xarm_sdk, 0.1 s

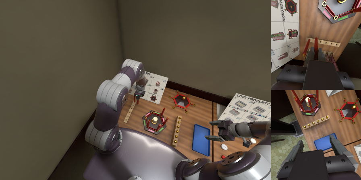R 358 -322 1132, 9 40 -91, 98 -21 0, 92. L 475 202 1009, 0 9 -100, -100 -1 0, 15. Base. Camera 10 28 1816, 53 23 -81, 39 -92 0
right.set_servo_cartesian([358.2, -321.6, 1132.1, 179.8, -24.1, 78.1])
right.set_gripper_position(835)
left.set_servo_cartesian([475.0, 202.4, 1009.2, -179.8, 5.4, -89.6])
left.set_gripper_position(135)
base.move(0.0, 0.0, 0.0)

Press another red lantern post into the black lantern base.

right.set_servo_cartesian([358.4, -322.1, 1131.9, 179.8, -24.2, 78.1])
left.set_servo_cartesian([472.6, 149.0, 1011.4, -180.0, 5.1, -89.7])
left.set_gripper_position(0)
base.move(0.1, 0.0, 0.0)
